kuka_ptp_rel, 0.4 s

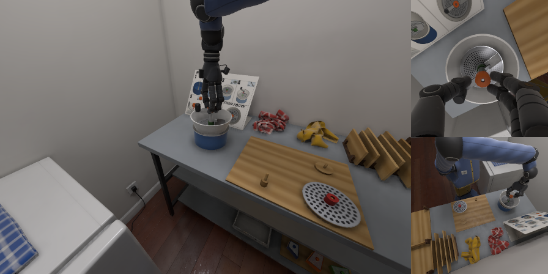R joints 136 3 -114 90 -69 46 -44, 706 154 186, -1 2 -100, -77 -64 0, 35, tips 0 -28 177, 15 31 178, -15 27 178. Torso joints 456. Base. Head 15 35. Camera 141 21 428, 79 21 -58, 26 -97 0

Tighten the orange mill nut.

PTP_REL {A1 -0.06, A2 0.25, A3 -0.20, A4 0.11, A5 0.05, A6 -0.09, A7 -0.20}
GRIP(31.5)
SET_index({index_x 0.0, index_y -7.5, index_z -1.8})
